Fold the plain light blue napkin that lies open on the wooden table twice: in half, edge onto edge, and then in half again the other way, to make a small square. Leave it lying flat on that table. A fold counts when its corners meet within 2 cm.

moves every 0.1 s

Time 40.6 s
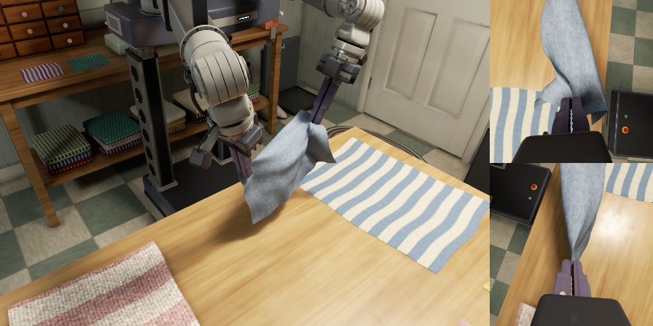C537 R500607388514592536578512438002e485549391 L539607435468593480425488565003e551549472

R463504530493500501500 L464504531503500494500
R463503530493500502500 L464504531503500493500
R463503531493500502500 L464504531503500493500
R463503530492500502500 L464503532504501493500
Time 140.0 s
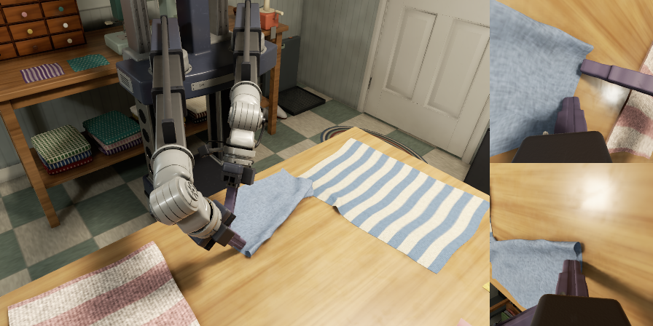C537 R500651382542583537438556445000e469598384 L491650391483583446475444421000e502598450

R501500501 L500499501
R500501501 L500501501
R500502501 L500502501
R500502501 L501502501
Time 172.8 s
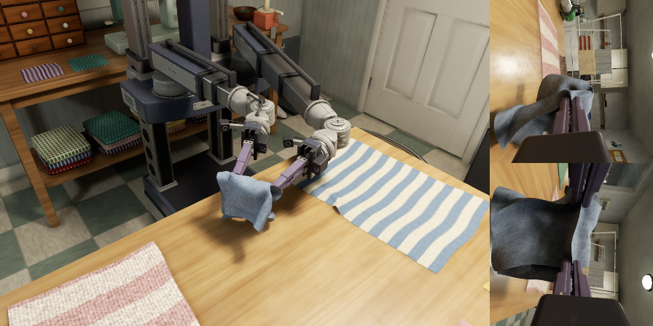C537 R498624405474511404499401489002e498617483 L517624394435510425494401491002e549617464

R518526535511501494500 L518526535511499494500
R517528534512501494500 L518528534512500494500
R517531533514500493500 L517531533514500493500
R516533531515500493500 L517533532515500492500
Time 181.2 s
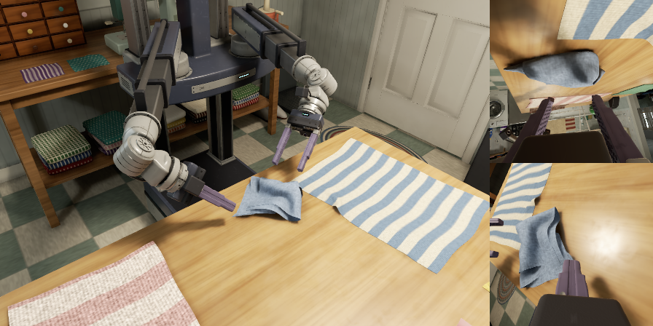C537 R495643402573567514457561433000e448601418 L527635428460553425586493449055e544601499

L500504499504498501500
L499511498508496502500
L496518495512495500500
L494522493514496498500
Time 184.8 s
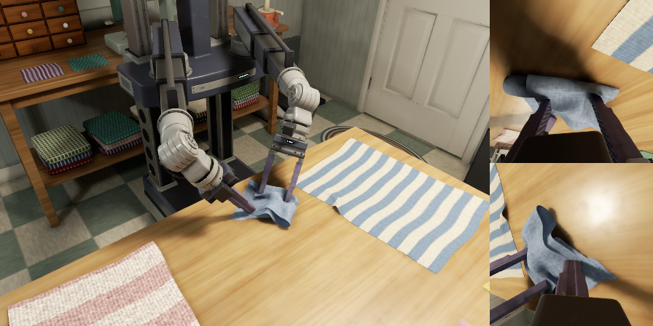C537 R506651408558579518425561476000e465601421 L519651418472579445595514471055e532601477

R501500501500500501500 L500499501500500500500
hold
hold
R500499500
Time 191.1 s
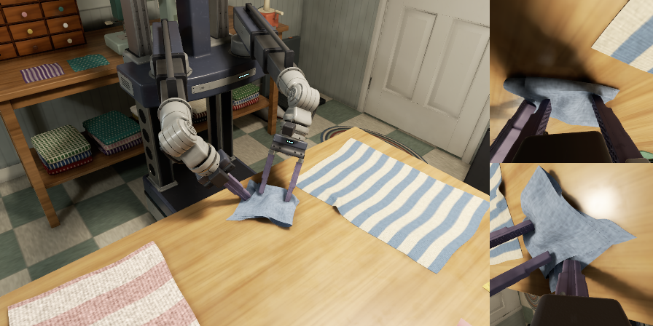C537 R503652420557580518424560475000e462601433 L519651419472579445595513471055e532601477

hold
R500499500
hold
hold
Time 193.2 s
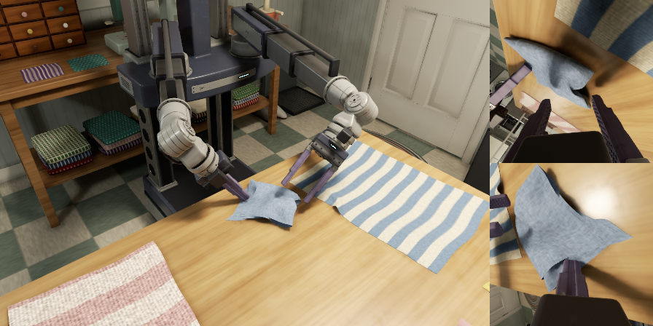C537 R502652419557580518424560475000e462601433 L530642413439565456579551466055e562601461

L501496498527510514500
L498501500529511507500
L497504501529511502500
L497504502525509499500
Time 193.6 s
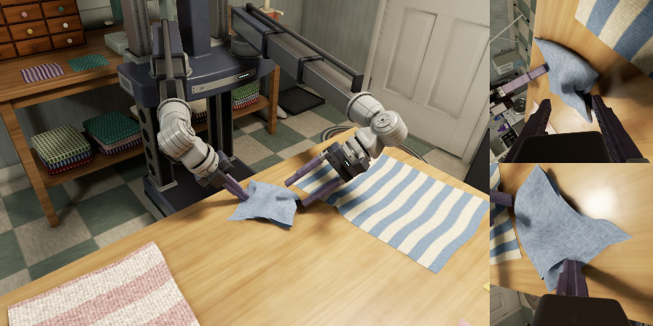C537 R502652419557580518424560475000e462601433 L530642412424565494565574483055e569601439

L498502502518507498500
L499501502510504498500
hold
hold
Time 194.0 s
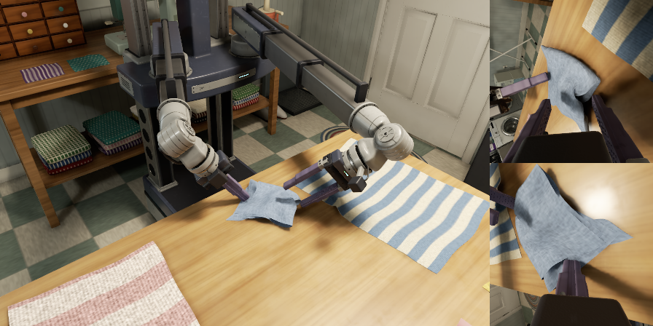C537 R502652419557580518424560475000e462601433 L530643412426567510566574491055e568601429

hold
hold
R500499501500500501500 L496501501499500499500
L491503501499500497500
L488503502499500497500
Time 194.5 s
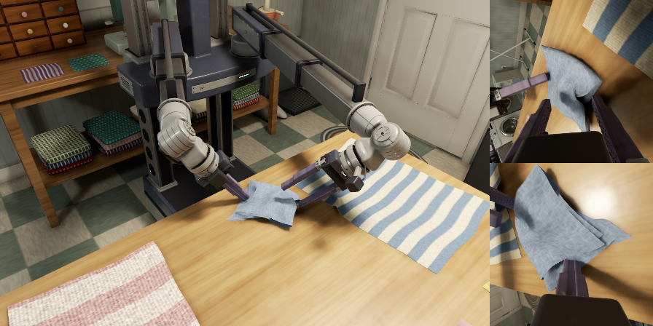C537 R502652420557580518423559476000e462601433 L528644412427568509567573491055e566601430

L488503502
L489501502500500498500
L489501502
L493502502500500498500
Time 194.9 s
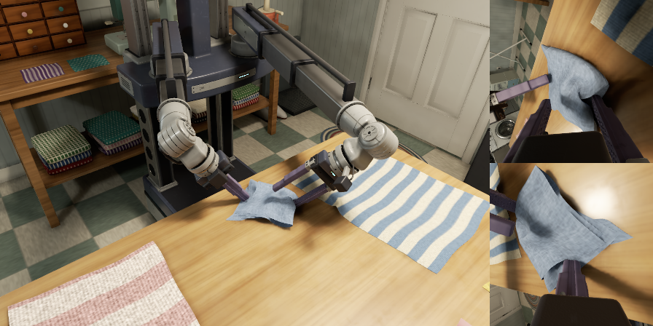C537 R502652419557580518423559476000e462601433 L524645413429570509569571491055e561601431

L496502502499500498500
R501499500 L499502501499500498500
L500501501
L500500500500500499500
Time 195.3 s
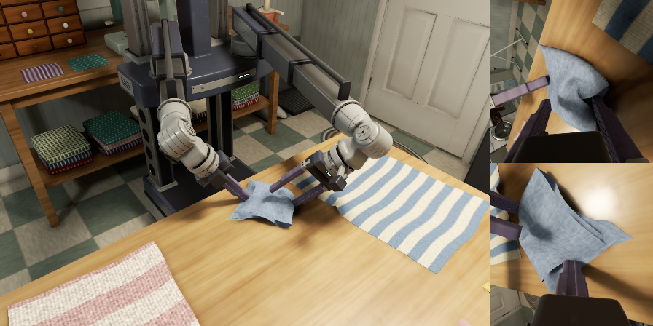C537 R502652419557580518423559476000e462601433 L523646413431572509571570490055e559601431

hold
hold
hold
hold
R500496501501500498500 L501500501
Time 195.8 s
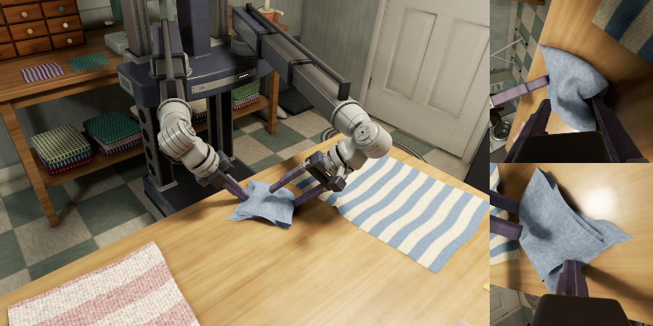C537 R502652419557580518423559476000e462601433 L523646413431572509571569490055e558601431

R500492500501500495500 L501500501500500499500
R500487496502500492500 L500500501
R500484490503499490500
R505483477504497490500
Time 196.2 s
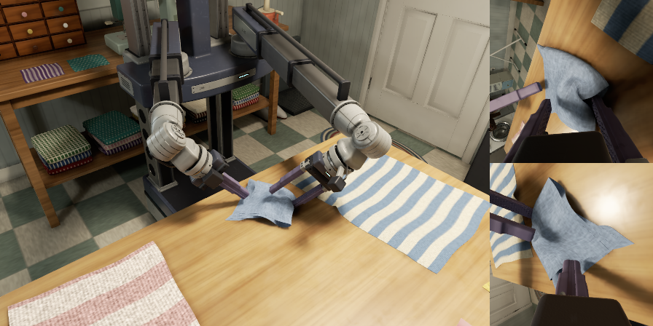C537 R502648418564574520429567477000e459601430 L523647413432572509572569490055e558601431

R511484467503496491500
R522489465502495494500
R529493471501495497500
R529498481500496500500
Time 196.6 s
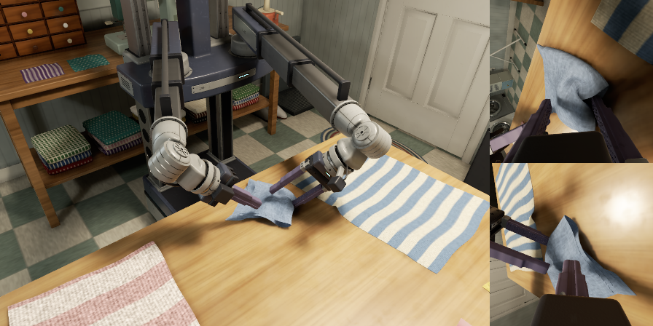C537 R511644404568568527437574475000e462601413 L523647413432573509572569490054e558601431

R521502489499499502500
R512508496498500505500
R505512499497500508500
R502514501496500509500
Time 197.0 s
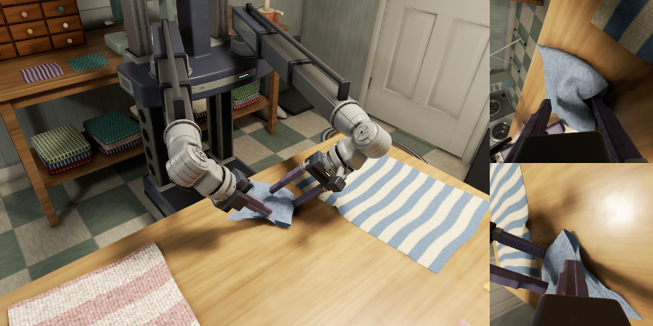C537 R515647402563573526432568472000e470601410 L523647413432573509572569490054e558601431

R501513501496500509500
R500510501497500507500
R500507500497500505500
R500504500498501503500
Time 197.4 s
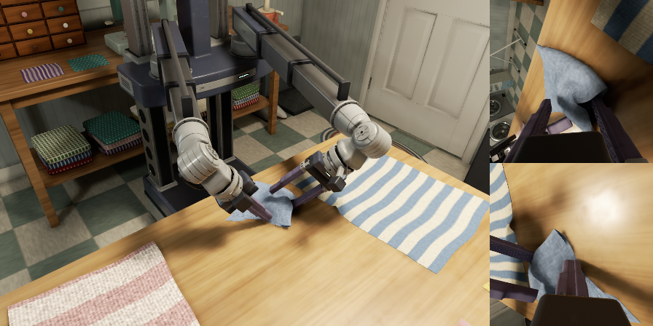C537 R515651402556580523426561470000e474601412 L523647413432573509572569490054e558601431

R500502501499500502500
hold
R500500500500500501500
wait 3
R500500499
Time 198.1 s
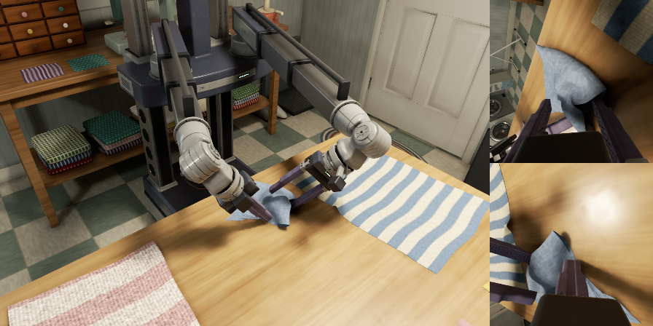C537 R515652402555580523426560470000e475601412 L523647413432573509572569490055e558601431

R498500498 L501500500
R497500496
R495500495
R495500494
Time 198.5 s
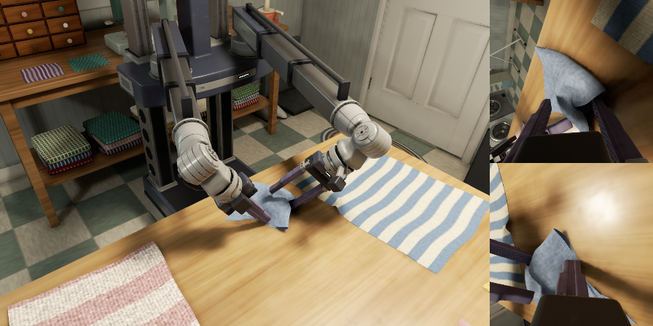C537 R514652401555580523426560470000e474601411 L523647413432573509572569490054e558601431

hold
hold
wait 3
R499500498 L500500501500500499500
R497500496
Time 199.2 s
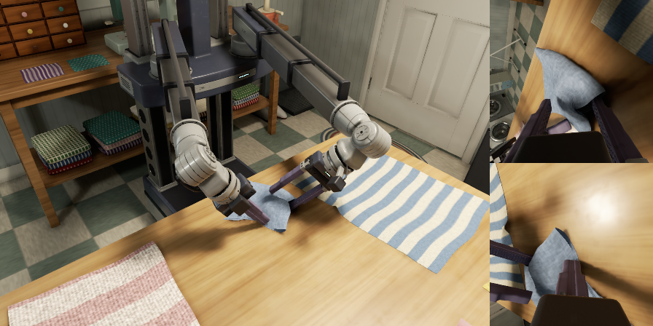C537 R513652400555580523426560470000e473601410 L523647413432573509572569490054e558601431

R495500495
R495500494 L500500500
R496500494
R497500496
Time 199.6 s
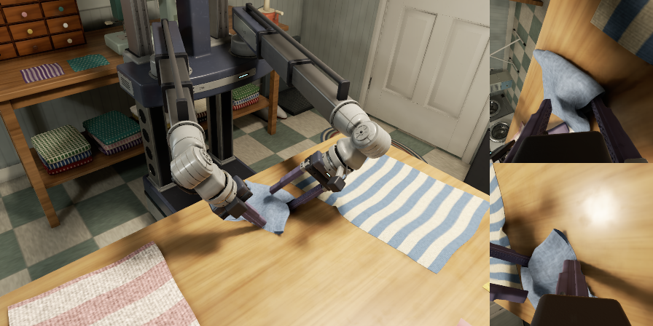C537 R511652398555580523425559470000e472601408 L523647413432573509572568490053e558601431

hold
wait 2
R499500499
R499500498
R498500496
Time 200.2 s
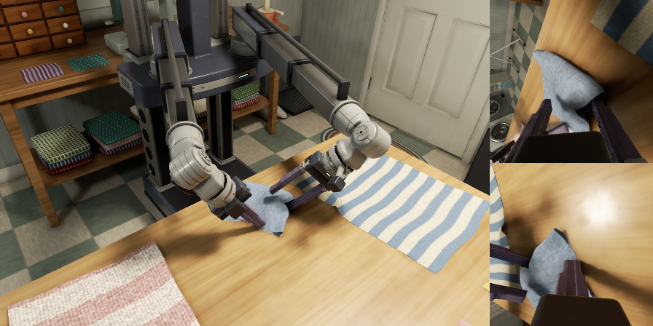C537 R511652397555581522425559470000e471601408 L523647413432573509572568490053e558601431

R497500494
R496500493
R496500493
hold
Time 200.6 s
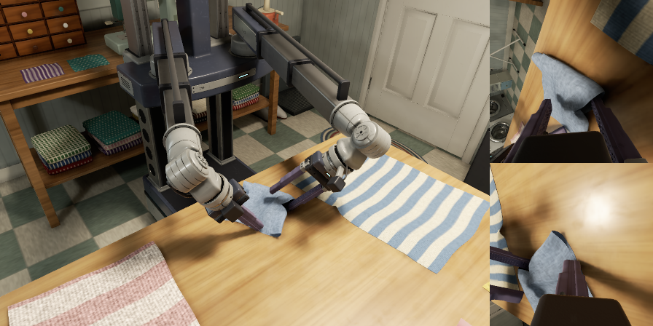C537 R510652395555581522425559470000e470601406 L523647413432573509572568490053e558601431

hold
hold
R500498499500500499500
R500495499501500497500
R496490499502500494500
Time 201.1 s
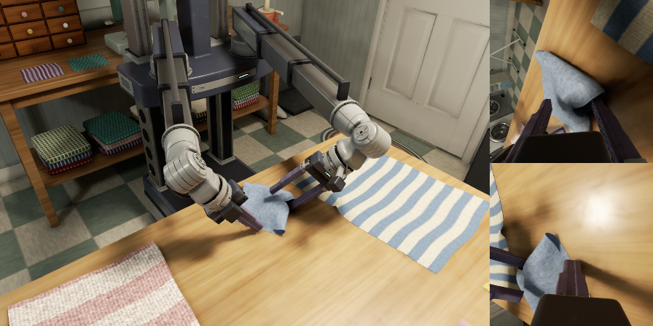C537 R509651395556580523426560470000e469601405 L523647413432573509572568490053e558601431

R491486499503500491500
R480485496504500491500
R472485494504500492500
R472489494503500494500
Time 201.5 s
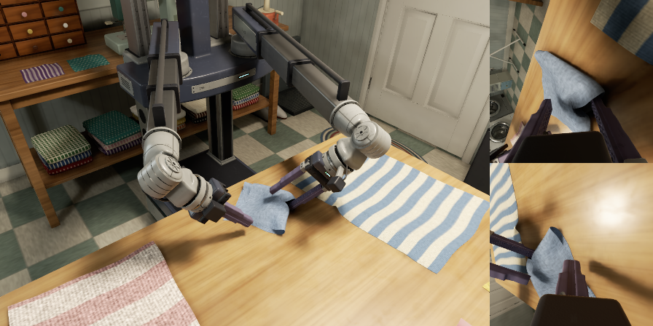C537 R504647394564572526433569473000e459601402 L523647413432573509572568490053e558601431

R478493496
R488497498
hold
R500499500500499500500
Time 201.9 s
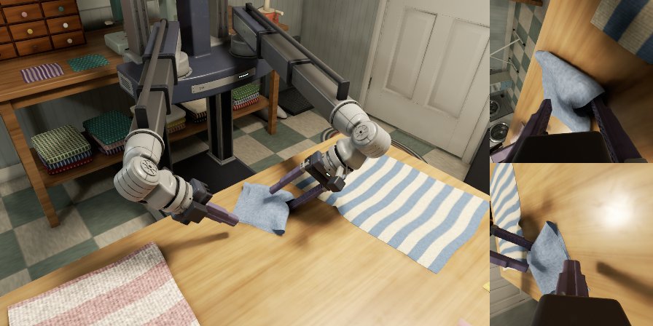C537 R496644392567569527436572474000e452601400 L523647413433573509573568490054e558601431

hold
hold
R502498502506504502510
R504497504513507504515
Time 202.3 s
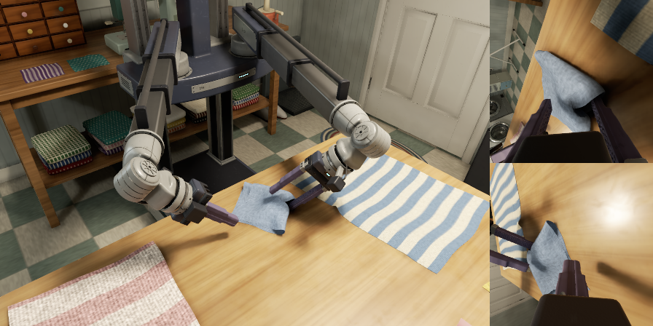C537 R496644392567569528436572476000e453601400 L523647413433573509573568490053e558601431

R506496506521512508500
R507495508526515510523
R508495509529517513500
R509495510529517515514
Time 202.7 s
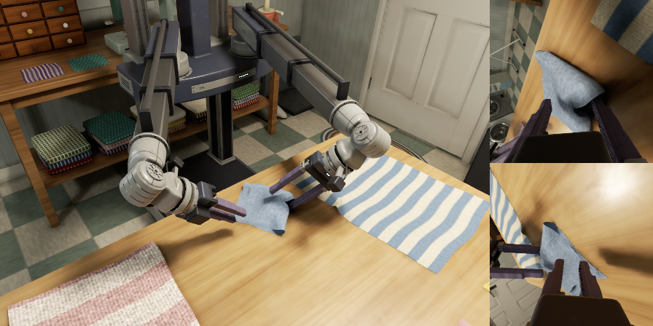C537 R499643395565566538426566512023e456601396 L523647413433573509573568490054e558601431

R510497511528518516500
R511499513526520517506
R510502514523521519500
R511506515521521521503
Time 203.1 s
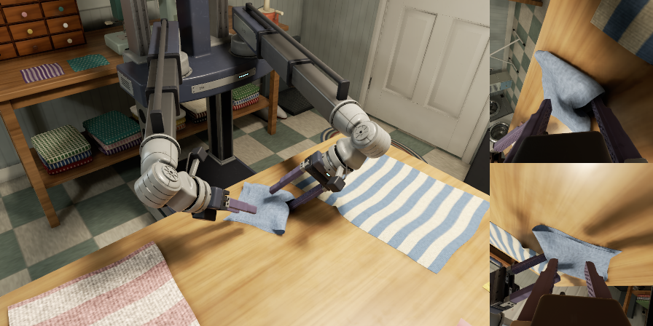C537 R503642400560566545422536551035e462601396 L523647413433573509573568490053e558601431

R511510515519520524500
R510513514516518525500
R507514510511510523500
R503512504505501518500
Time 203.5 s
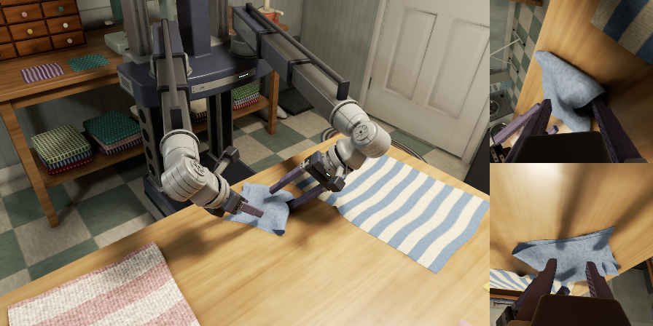C537 R506646404551572547431502572038e471601400 L523647413433573509573568490053e558601431

R501510501501497512500
R500508500498498507500
R500506501497500504500
R501504500497500502500
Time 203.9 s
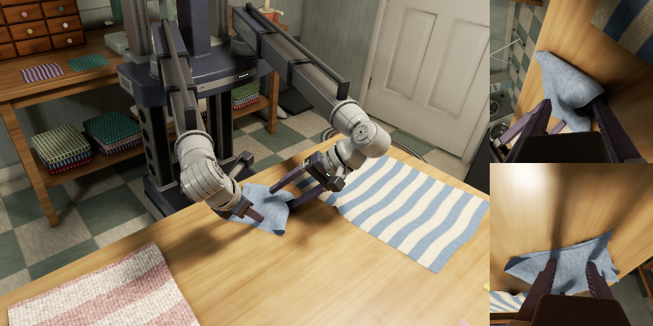C537 R507651405538579548430490571038e477601399 L523647413433573509573568490053e558601431

R500502500
R500501500499500500500
hold
hold
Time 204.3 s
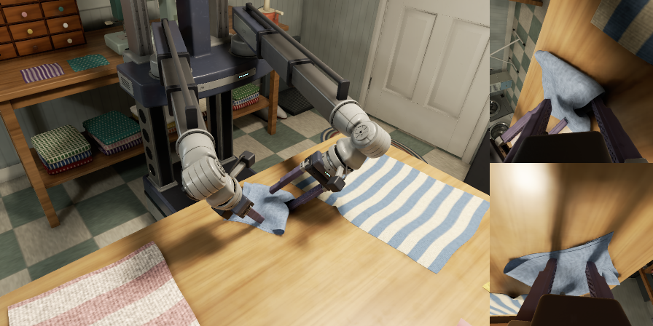C537 R507651405537580547430491571038e478601400 L523647413432573509573568490054e558601431

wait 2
R499500500
R498500498
R496500497
R495500496
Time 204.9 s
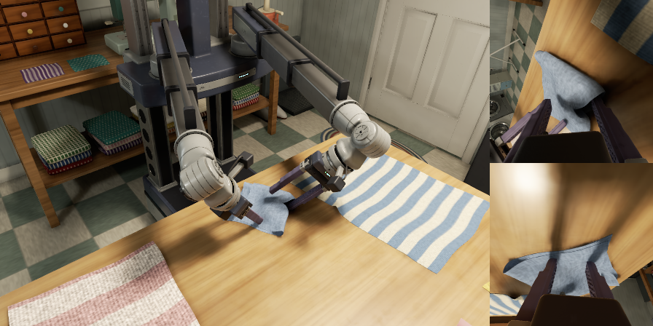C537 R506651404537580546431491571038e477601400 L523647413432573509573568490054e558601431

R494500497
R496500498
hold
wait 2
R500500498500500501500
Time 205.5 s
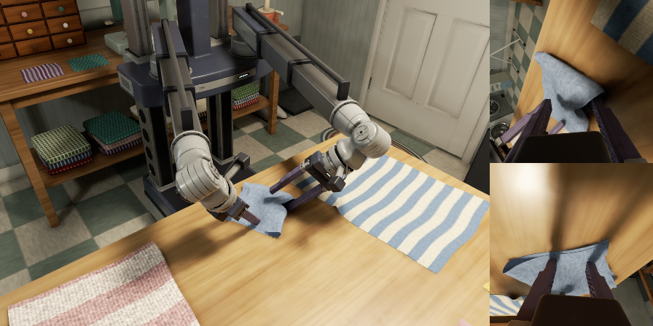C537 R504651404538580547431491571038e475601399 L523647413432573509572568490053e558601431

R499500496
hold
R500501498
R501501499497501499500
